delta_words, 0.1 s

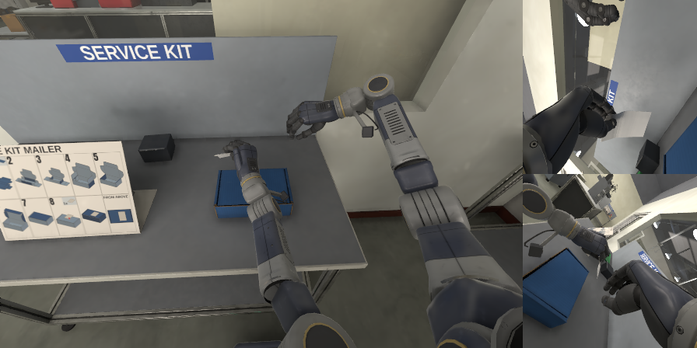R 106 369 536, -39 88 28, -92 -36 -14, 8, tips 15 35 124, 21 58 125, 4 58 125, -12 59 121, -28 61 109. L -87 419 512, -63 35 69, -22 78 -59, 0, tips 14 -42 124, 21 -54 125, 3 -52 125, -12 -49 121, -27 -51 109. Base. Camera 1475, 0 71 71, 100 0 0

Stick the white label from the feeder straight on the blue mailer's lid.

R right 0 close 1t500500500i500500500m500500500r500501500l500501500 L right 28 down 8 near 10 cw 1 tipleft 1t500494498i500503500m501503499r500501499l500500500
